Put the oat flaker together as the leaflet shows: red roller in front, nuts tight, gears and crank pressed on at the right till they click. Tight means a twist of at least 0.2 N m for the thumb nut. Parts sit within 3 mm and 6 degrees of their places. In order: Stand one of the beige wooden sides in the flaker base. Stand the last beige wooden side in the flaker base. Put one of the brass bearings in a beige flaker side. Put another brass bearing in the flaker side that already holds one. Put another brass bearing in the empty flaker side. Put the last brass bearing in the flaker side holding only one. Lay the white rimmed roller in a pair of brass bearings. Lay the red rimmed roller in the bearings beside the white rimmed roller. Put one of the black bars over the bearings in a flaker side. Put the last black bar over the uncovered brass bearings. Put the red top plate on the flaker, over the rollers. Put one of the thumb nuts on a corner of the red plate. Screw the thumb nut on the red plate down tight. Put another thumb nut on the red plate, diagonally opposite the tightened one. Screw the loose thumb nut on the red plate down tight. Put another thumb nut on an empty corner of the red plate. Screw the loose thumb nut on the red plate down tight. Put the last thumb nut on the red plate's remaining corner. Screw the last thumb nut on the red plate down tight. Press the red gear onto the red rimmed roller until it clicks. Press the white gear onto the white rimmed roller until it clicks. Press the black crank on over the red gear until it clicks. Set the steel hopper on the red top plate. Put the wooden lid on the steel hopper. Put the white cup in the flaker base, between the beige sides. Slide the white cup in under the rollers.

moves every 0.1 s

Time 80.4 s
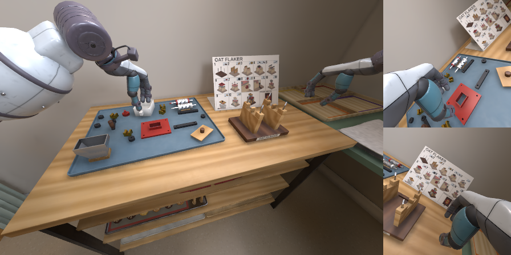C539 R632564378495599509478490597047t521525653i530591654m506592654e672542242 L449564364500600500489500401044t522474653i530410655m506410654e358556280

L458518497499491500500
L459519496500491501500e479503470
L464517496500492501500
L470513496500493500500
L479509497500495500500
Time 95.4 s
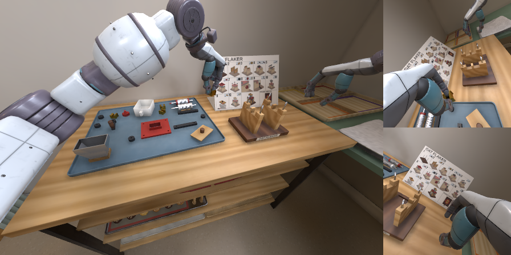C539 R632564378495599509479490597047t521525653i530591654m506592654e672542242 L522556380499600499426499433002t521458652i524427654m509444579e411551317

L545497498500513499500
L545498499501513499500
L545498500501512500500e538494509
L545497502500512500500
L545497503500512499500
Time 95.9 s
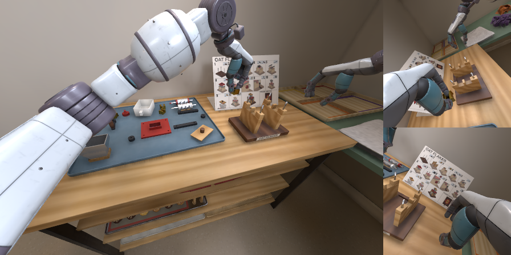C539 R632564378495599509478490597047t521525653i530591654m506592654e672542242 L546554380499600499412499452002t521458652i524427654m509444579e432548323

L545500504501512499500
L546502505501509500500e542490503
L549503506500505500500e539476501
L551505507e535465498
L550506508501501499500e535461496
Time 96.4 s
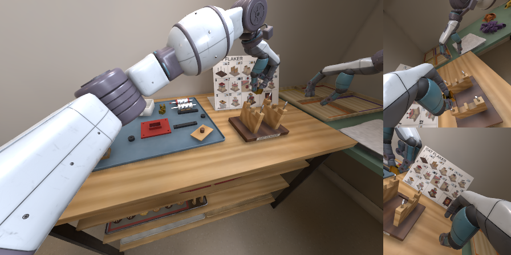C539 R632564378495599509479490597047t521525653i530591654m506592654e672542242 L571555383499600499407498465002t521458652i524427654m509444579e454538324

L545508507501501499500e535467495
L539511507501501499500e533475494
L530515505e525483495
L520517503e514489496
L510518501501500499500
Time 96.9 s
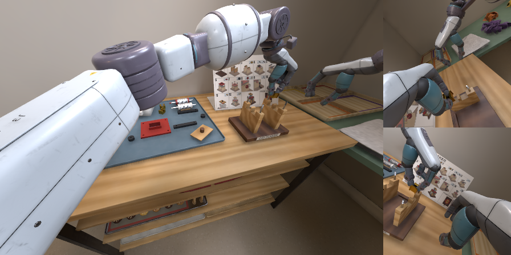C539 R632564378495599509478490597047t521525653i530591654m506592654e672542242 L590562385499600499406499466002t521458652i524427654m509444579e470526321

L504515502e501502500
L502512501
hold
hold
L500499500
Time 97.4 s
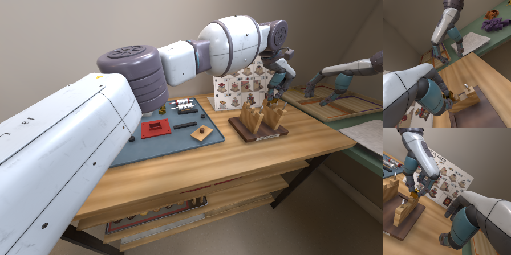C539 R632564378495599509478490597047t521525653i530591654m506592654e672542242 L592567386500600500406499467002t521458652i524427654m509444579e471528321

hold
Lt500488496i503515495
hold
hold
hold
hold
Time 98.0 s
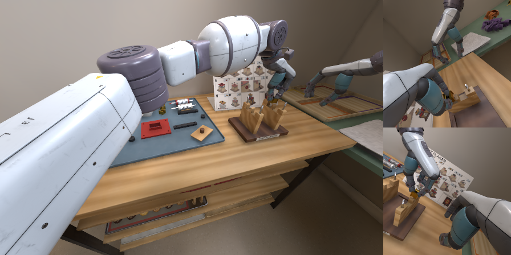C539 R632564378495599509479490597047t521525653i530591654m506592654e672542242 L592567386500600500406500466001t521457652i525427655m509444579e471528321

L500500499500500499500
L499500498501501498500
L499501498502501496500
L499501497503502495500
L499501498502501495500e485502502
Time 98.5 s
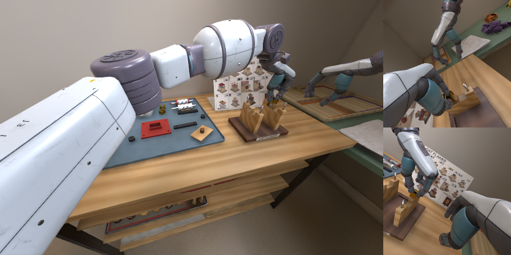C539 R632564378495599509478490597047t521525653i530591654m506592654e672542242 L592568385505600503405506469001t521457652i525427655m509444579e467530322

L499501499501501497500
hold
L501500499
hold
hold
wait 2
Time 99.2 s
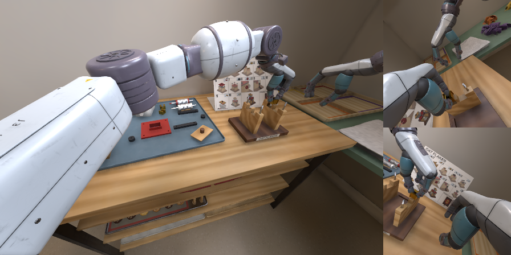C539 R632564378495599509478490597047t521525653i530591654m506592654e672542242 L592568385507600503405508469001t521457652i525427655m509444579e464529323

L500500500
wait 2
L500500500500499499500
L499501500500498498500
L499501501500497498500
L499500501500497499500t502488497
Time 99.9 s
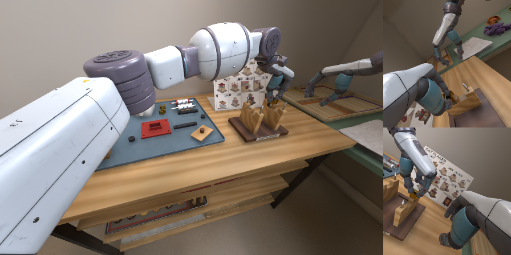C539 R632564378495599509478490597047t521525653i530591654m506592654e672542242 L592568385509600504406510466001t521457652i525427655m509444579e463530323

hold
hold
hold
L500501500
L500502500
L500502500e499498500
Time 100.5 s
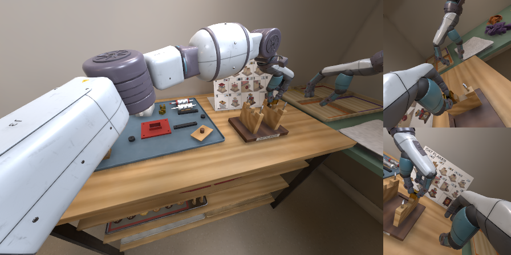C539 R632564378495599509478490597047t521525653i530591654m506592654e672542242 L592569385509600504407510465001t522457653i525427655m509444579e463530323

L500502500
L500502500
L500501500
L500503500
L500504500
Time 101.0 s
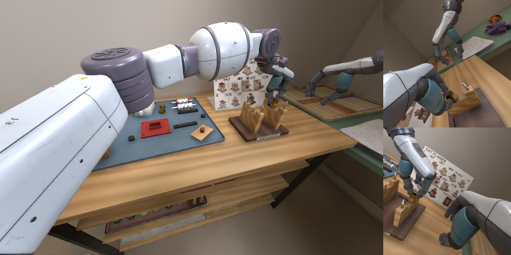C539 R632563378495599509479490597047t521525653i530591654m506592654e672542242 L592569385509599504407510465001t522458653i525427655m509444579e462529323

L500505500
L500504500
L500503500
L500503500
L500504500
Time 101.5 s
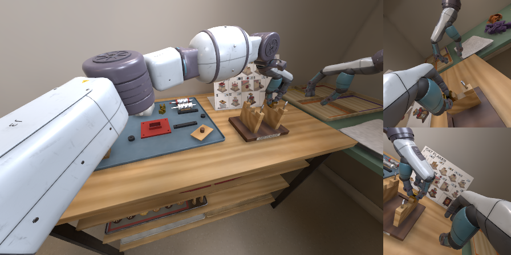C539 R632563378495599509478490597047t521525653i530591654m506592654e672542242 L592571385509599504407510465001t522458653i525427655m509444579e462530323

L500505500
L500504500
L499504500
L499504500
L500500500
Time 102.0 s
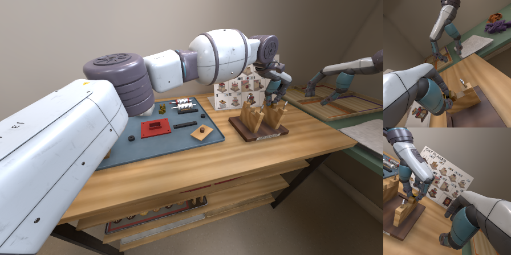C539 R632563378495599509478490597047t521525653i530591654m506592654e672542242 L591573385510599504407510465001t522457653i525427655m509444579e462531323

hold
hold
hold
hold
hold
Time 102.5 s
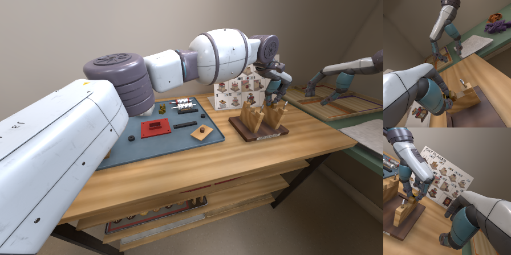C539 R632563378495599509478490597047t521525653i530591654m506592654e672542242 L591573385509599504407510465001t522457653i525427655m509444579e462531323

Lt501490497i501514495
Lt501495499i501506498
Lt500501500i501500500
Li500499500
Lt500501500i500499500
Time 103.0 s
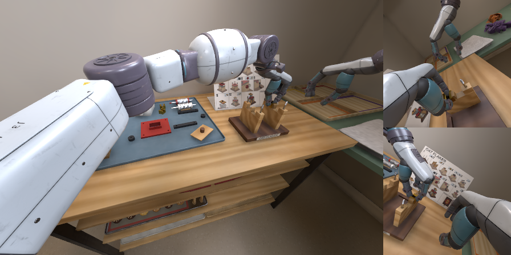C539 R632563378495599509478490597047t521525653i530591654m506592654e672542242 L591573385509600504407510465003t521459653i525426655m509444579e462531323

Lt500501500i499499500
Lt501502500i500497500
Lt500506500i499492500m500501502
Lt500510500i498487500m500501507
Lt500512500i497481500m500502509
Li496480500m500501509
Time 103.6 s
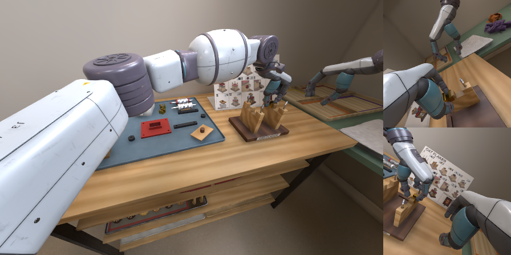C539 R632563378495599509478490597047t521525653i530591654m506592654e673542242 L591573385509600504407510465015t521468653i524421653m509446585e462531323

Li496480500m500500506
Li499498500
Li501505501m500499504
L499500500i501508501m500499504
hold
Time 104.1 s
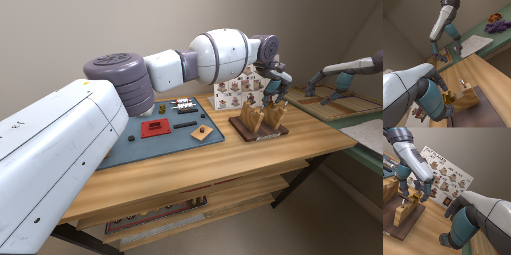C539 R632563378495599509478490597047t521525653i530591654m506592654e672542242 L591573385509599504407510465026t522473653i522409655m509446593e462531323

hold
L500494501
L500486501
L500474500m499500500
L500466500m500500499
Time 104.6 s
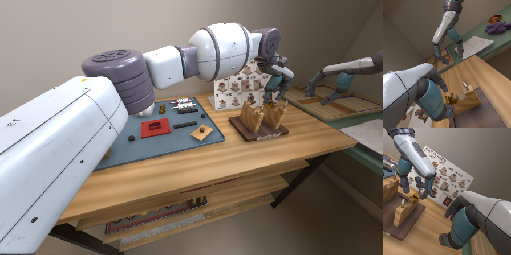C539 R632563378495599509478490597047t521525653i530591654m506592654e672542242 L591567385509599504407510465025t522473653i522411655m509445594e462529323

L499466500500498500500e503479497
L496473500499496501500
L486482500499491502500
L474488500499487502500
L461492499498486502500e462478497
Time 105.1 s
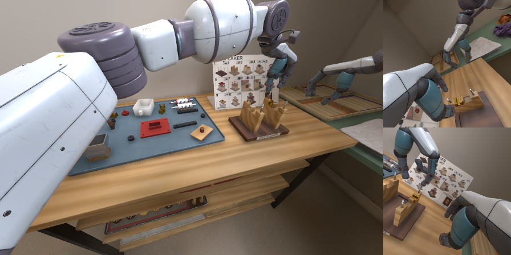C539 R632563377494599509479490597047t521525653i530591654m506592654e672542242 L585554385507600504412508454025t522473653i522411655m509445593e458518321

Re500498500 L452493499498486503500
L446494500498485503500
L445494500498485503500
L449501500497485503500
L455502501497486503500
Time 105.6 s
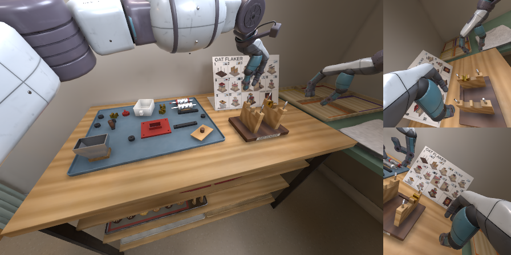C539 R632563378495599509478490597047t521525653i530591654m506592654e673542242 L559552385502600502427503432025t522473653i522411655m509445593e435508318

L462503502498486502500e473487491
L466502503499485501500
L467502503500485501500
L467502505500485501500
L468502506500485501500e483489492
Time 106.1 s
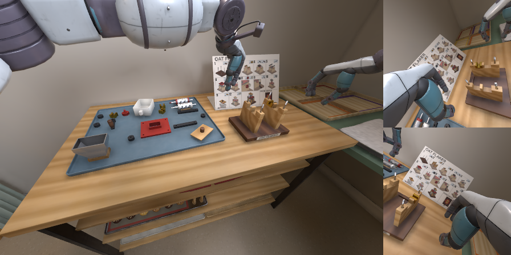C539 R632563377494599509478490597047t521525653i530591654m506592654e672542242 L539553386501600500448500414025t522473653i522411655m509445593e421503313

L470501506500485500500
L473500504500485500500
L473502505500485501500
L474502505500485501500e492490493
L473503506500485501500
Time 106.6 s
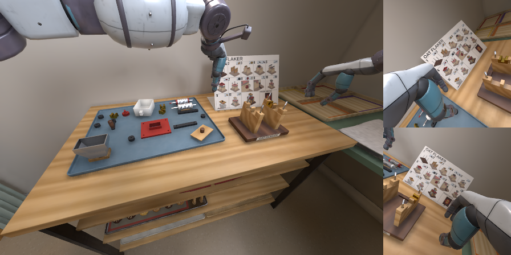C539 R632563378495599509478490597047t521525653i530591654m506592654e672542242 L524554389501600500474501403025t522473653i522411655m509445593e414499310

L475504506500485501500
L476505507500485500500
L475505507500485500500e495495496
L473505508500485501500
L474504509500485501500
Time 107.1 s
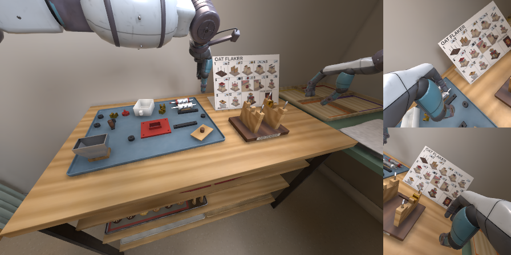C539 R632563378495599509478490597047t521525653i530591654m506592654e672542242 L511557392501600500501500400025t522473653i522411655m509445593e410496307

L476504510500485501500
L476505510500485501500e500496498
L476505508500485500500
L476505507500485500500
L476507507500485501500
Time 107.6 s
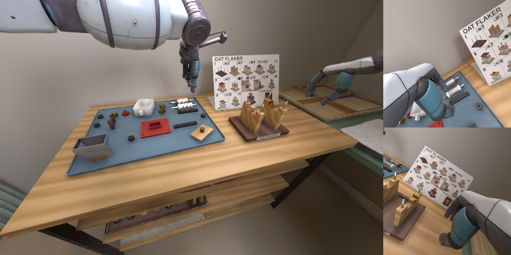C539 R632563377495599509479490597047t521525653i530591654m506592654e672542242 L498559397501600500529500404025t522473653i522411655m509445593e408496306

L476508507500485501500e502499501
L476508507500484501500
L475506508500484500500
L474507508500485500500
L473507508500485501500e500501500
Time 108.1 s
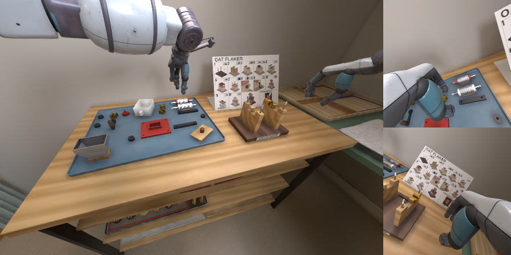C539 R632563378495599509479490597047t521525653i530591654m506592654e672542242 L484563401501600501555500416025t522473653i522411655m509445593e407497307

L473509507500485501500
L475511507500485501500
L475514507499485501500e502505503
L476516508499485500500
L477517508500485500500
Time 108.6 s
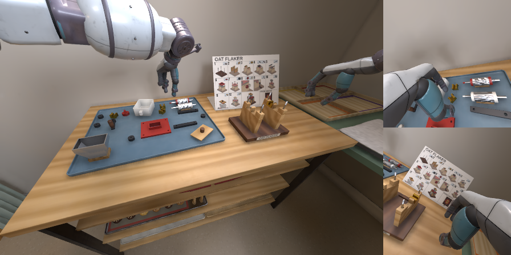C539 R632563378495599509479490597047t521525653i530591654m506592654e672542242 L471569405501600500576499434025t522473653i522411655m509445593e407500308

L476519508500485501500
L476519508500485501500
L479517507500487501500e503508504
L482514505500489501500
L487509503501492501500
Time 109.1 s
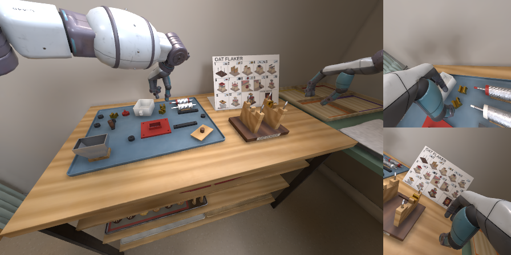C539 R632563378495599509478490597047t521525653i530591654m506592654e672542242 L459578408500600500589500455025t522473653i522411655m509445593e408505310

L492506502500495500500
L496503501500498500500
hold
hold
hold
hold
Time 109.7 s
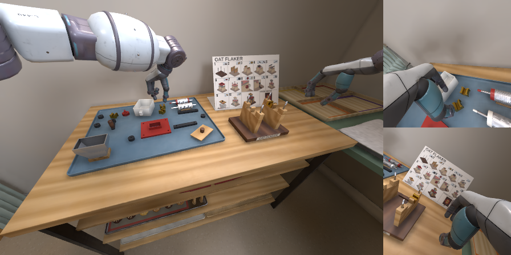C539 R632563378495599509479490597047t521525653i530591654m506592654e672542242 L457580409500600500591500459025t522473653i522411655m509445593e408507310

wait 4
L500501500t500501500
L501502500t500496500i500505499m500500499
L501504499t500500501i500501500
L501505499
L500506500t500495499i501505499m500500499
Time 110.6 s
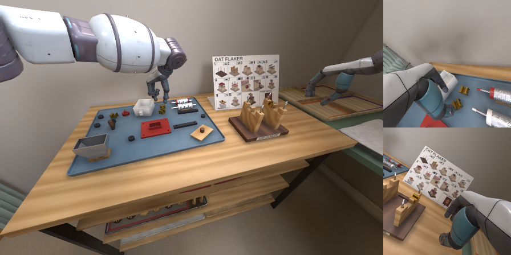C539 R632563378495599509478490597047t521525653i530591654m506592654e672542242 L457582408500600500591500459024t521473654i522413655m509445592e408507311

L500506500t500498500i500501500m500500501
L500506500t500497499i500501500
L500506500t499502501i499497501
L500506500t500498500i500501500
L500506500t501493499i501507499m500500497
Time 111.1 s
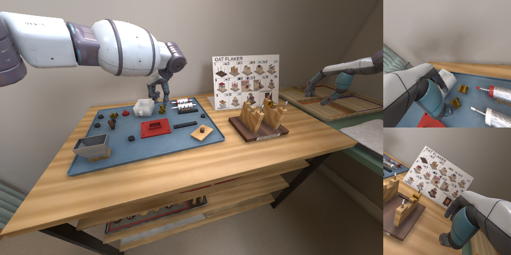C539 R632563378495599509478490597047t521525653i530591654m506592654e672542242 L457585409500600500591500459019t521469653i523415655m509445593e408509311

L501506500t500499500i500501500m499500500
L501506500
L500506499m500500501e502500501
L500506499
L500506499
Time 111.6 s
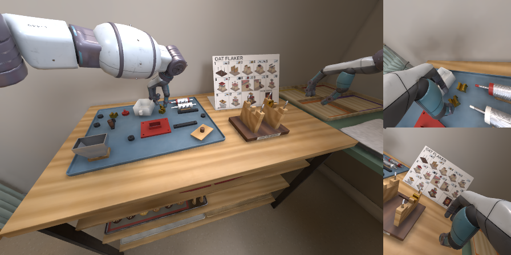C539 R632563377495599509478490597047t521525653i530591654m506592654e672542242 L457587408500600500591500459019t521469653i523415655m509445593e408509311

L500505500
L500506500
L500506500
L500506500
L500506500
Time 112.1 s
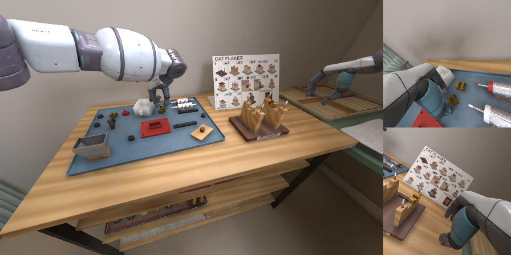C539 R632563377495599509479490597047t521525653i530591654m506592654e672542242 L457590408500600500591500459019t521469653i523415655m509445593e408511312

L500506500
L500506500
L500506500
L499506500
L499506500
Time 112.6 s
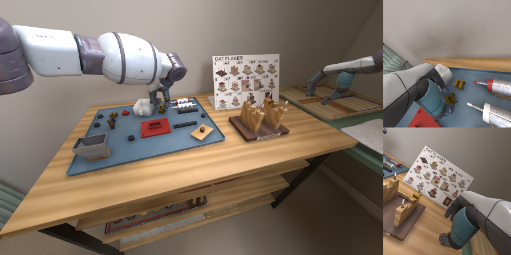C539 R632563377495599509478490597047t521525653i530591654m506592654e672542242 L457594408500600500591500459019t521469653i523415655m509445593e408513312

L499506500
L500506500
L500505500
L500504500e503498501
hold
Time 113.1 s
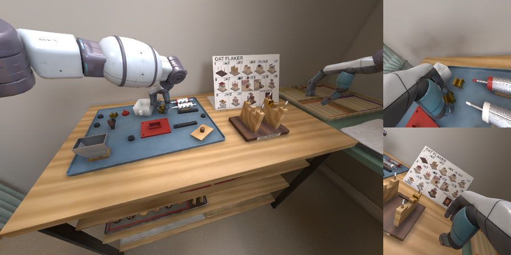C539 R632563377495599509478490597047t521525653i530591654m506592654e672542242 L457597408500600500591500459019t521469653i523415655m509445593e408514313

hold
L500500500
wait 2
Lt500497500i500501500
Lt500494500i500504500
Lt500494500
Lt500495500i501505500
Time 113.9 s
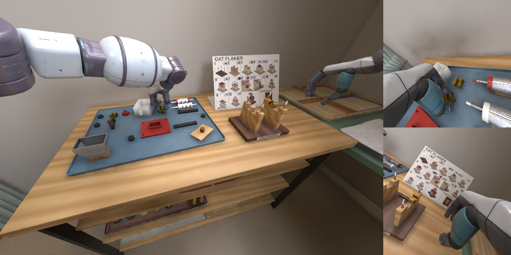C539 R632563377495599509478490597047t521525653i530591654m506592654e672542242 L457597408500600500591500459012t522464653i523419655m509445593e408514313

Lt500495500i501505500
Lt500495500
Lt499500500i500502500
Lt500496499i500504499m500500499
Lt501491497i501508497m500501496
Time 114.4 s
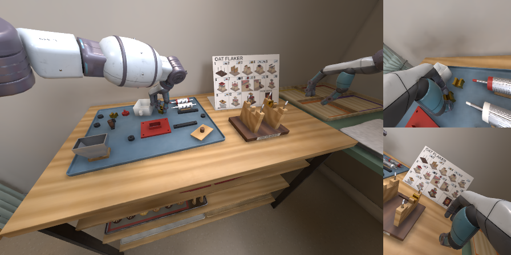C539 R632563377495599509478490597047t521525653i530591654m506592654e672542242 L457597408500600500591500459008t521462654i523422655m509445592e408514313

Lt501488496i501511496
Lt501491497i501508498m500500496
Lt501494498i501505499m500500496
Lm500500496
Lm500500496
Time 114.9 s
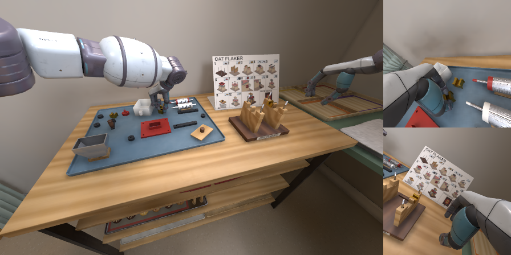C539 R632563377495599509478490597047t521525653i530591654m506592654e672542242 L457597408500600500591500459006t522460653i524422654m509446585e408514313

Lt500495499m500500496
hold
Lm500500496
hold
hold
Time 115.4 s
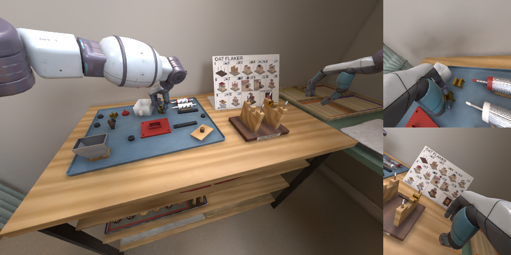C539 R632563377495599509478490597047t521525653i530591654m506592654e672542242 L457597408500600500591500459006t521460653i524422654m509446580e408514313

L501494500t501494499m500498498
L501486499
L501475499
L501468499
L501466499500502500500t501493498i501508498e499482494
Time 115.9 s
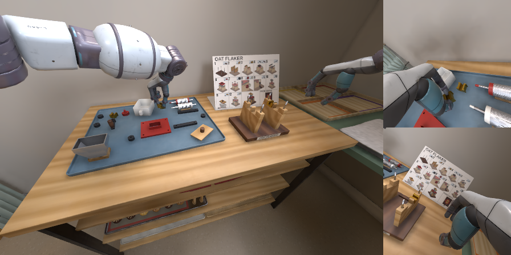C539 R632563377495599509478490597047t521525653i530591654m506592654e672542242 L457586408500600500591500459007t521460653i524422654m509444578e408510311

L502468499500506500500t501491497i501509497
L505472498500510500500t501489497i501511497
L509477497500514500500t502488497i502512497
L514479496500516500500t502486496i502513496
L519480494500516500500t502486496i502514496e496487493
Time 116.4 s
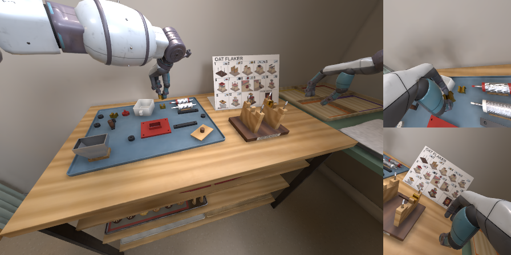C539 R632563377495599509478490597047t521525653i530591654m506592654e673542242 L462573406500600500580500440006t522460653i524423654m509444578e405503308

L524482492500516500500
L527483491500516500500
L528485491500516499500
L529486490500515499500e501491497
L529488491500515499500
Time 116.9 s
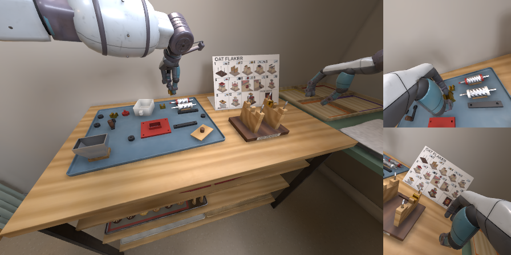C539 R632563378495599509478490597047t521525653i530591654m506592654e673542242 L477565402500600500559501420006t522460653i524423654m509444578e405498305

L531489491500516500500
L530492491499516500500e503497500
L530493491499516499500
L528494491500516499500
L527495490501516499500e500499499
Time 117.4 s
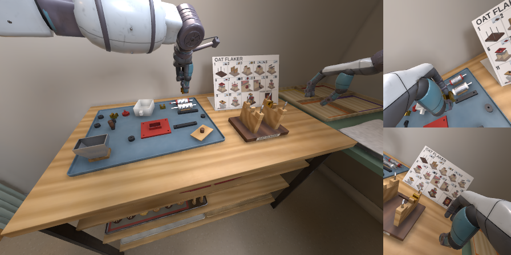C539 R632564378495599509478490597047t521525653i530591654m506592654e672542242 L492561397500600500533500406006t522460653i524423654m509444578e406497306

L526494490501516499500
L526494491500516499500
L525495492500516499500
L525496491500515499500e502501502
L524496491500515499500
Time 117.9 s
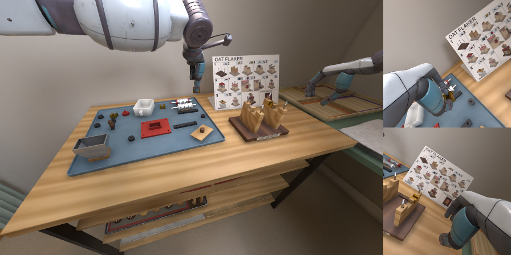C539 R632564378495599509478490597047t521525653i530591654m506592654e672542242 L506559392500600501505501400006t522460653i524423654m509444578e407497306

L525494490501516499500
L524496489500516499500
L525496489500516499500e503502502
L525496489500516499500
L525496489501516500500
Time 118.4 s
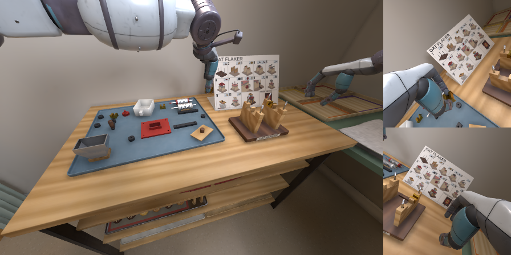C539 R632564378495599509478490597047t521525653i530591654m506592654e672542242 L519556387501600501476502403006t522460653i524423654m509444578e409498307

L526496489500516500500
L527496490500516499500
L528497491500515499500e509506505
L529497491500515499500
L529497490500516499500
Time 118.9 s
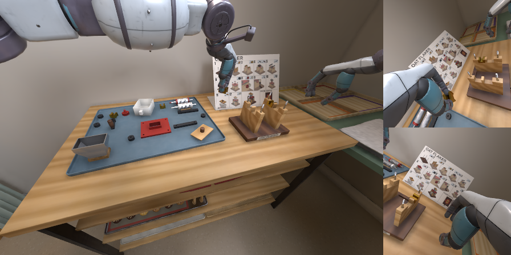C539 R632563377495599509478490597047t521525653i530591654m506592654e672542242 L534554382501600502449502414006t522460653i524423654m509444578e414500310

L529496490501516499500e512507507
L528498491500516499500
L530497492500516499500
L531499495500516499500e520511509
L532498497501516499500
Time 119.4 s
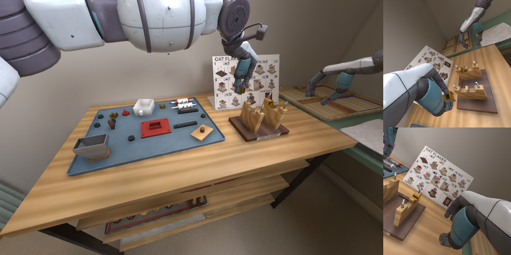C539 R632563377495599509478490597047t521525653i530591654m506592654e672542242 L550553378503600502426503433006t522460653i524423654m509444578e422505315

L533499496501515500500
L536500495500514500500
L543501496500513499500e536512509
L549503497500512499500
L553505499501511499500e549512507
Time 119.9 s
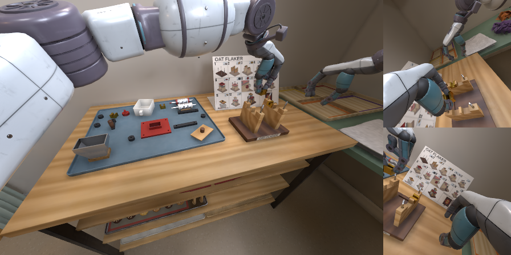C539 R632563378495599509478490597047t521525653i530591654m506592654e672542242 L572554376503600501412503453006t522460653i524423654m509444578e440512320

L553508501501510499500
L548510502501510499500
L539515501500510499500e540517502
L527518501501507499500
L516520501501504499500
